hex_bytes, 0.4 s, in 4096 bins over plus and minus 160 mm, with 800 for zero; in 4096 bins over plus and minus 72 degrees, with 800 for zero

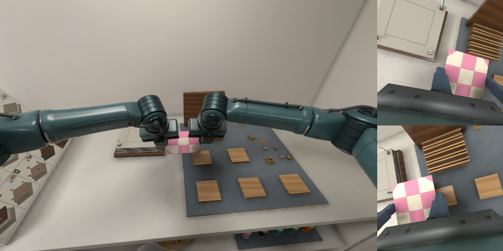R 47 407 439, -9 91 42, 100 7 6, 0. L -84 407 429, 3 90 43, 99 -7 8, 0. Base. Head -12 38. Camera 510, 0 61 79, 100 0 0

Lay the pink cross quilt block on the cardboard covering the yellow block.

88273F84A800800800FF689672682C7FE7FD808FFF800800800800800
